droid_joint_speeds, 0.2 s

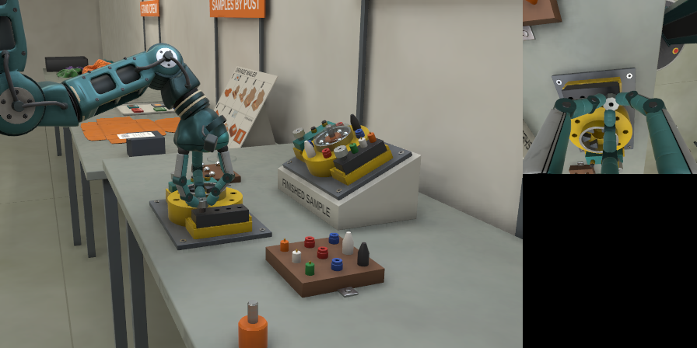R joints 21 -4 109 -32 -81 -128, 356 -166 82, 0 1 -100, -25 97 1, 18, tips 0 -16 152, 16 9 152, -14 8 151. Torso joints 845. Base. Camera -462 -737 400, 84 46 -27, 48 -88 0

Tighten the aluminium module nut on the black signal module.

[-0.12, 0.18, -0.19, -0.40, -0.66, 1.02, 0.98, 0.000, 0.000, 0.000, -0.008, -0.004, -0.010, 0.003, -0.002, -0.006, 0.000, 0.000, 0.000, 0.00]
